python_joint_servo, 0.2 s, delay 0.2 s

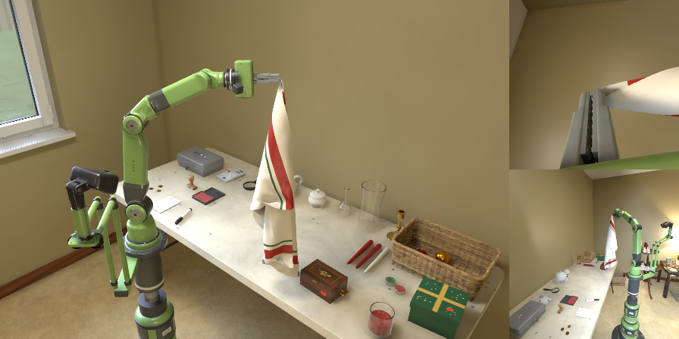R joints 7 0 64 -3 26 70, 493 -51 822, 99 -9 5, 3 -18 -98, 2. Camera 363 -1301 1153, 3 89 -45, 100 -4 0
arm.servo_j([0.115, 0.004, 1.122, -0.053, 0.461, 1.219])
arm.gripper.move(0.002)

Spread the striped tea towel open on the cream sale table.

arm.servo_j([0.143, -0.001, 1.021, -0.191, 0.859, 1.109])
arm.gripper.move(0.003)
